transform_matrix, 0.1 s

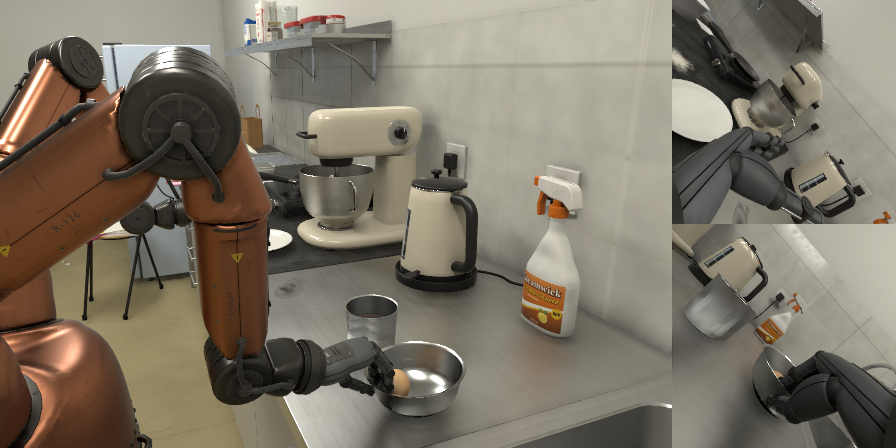R 514 -156 35, 56 8 -83, 83 3 56, 0, tips 14 30 104, 17 43 106, 4 42 104, -10 41 101. L 445 348 193, 81 -56 17, -59 -78 23, 81, tips 13 10 103, 18 -89 104, 3 -89 105, -11 -90 102. Camera 241 -727 456, 34 89 -29, 93 -36 -1
right matrix: -0.074 0.828 0.556 0.514 0.996 0.034 0.081 -0.156 0.048 0.560 -0.827 0.035; gripper: 0.000; thumb: 0.014 0.030 0.104; index: 0.017 0.043 0.106; middle: 0.004 0.042 0.104; ring: -0.010 0.041 0.101
left matrix: -0.007 -0.586 0.810 0.445 0.287 -0.777 -0.560 0.348 0.958 0.229 0.174 0.193; gripper: 0.081; thumb: 0.013 0.010 0.103; index: 0.018 -0.089 0.104; middle: 0.003 -0.089 0.105; ring: -0.011 -0.090 0.102

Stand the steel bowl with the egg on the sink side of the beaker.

right matrix: -0.073 0.829 0.554 0.515 0.996 0.034 0.081 -0.157 0.048 0.558 -0.829 0.033; gripper: 0.008; thumb: 0.014 0.025 0.104; index: 0.017 0.049 0.107; middle: 0.004 0.048 0.104; ring: -0.010 0.045 0.101
left matrix: -0.007 -0.586 0.810 0.446 0.287 -0.777 -0.560 0.348 0.958 0.229 0.173 0.193
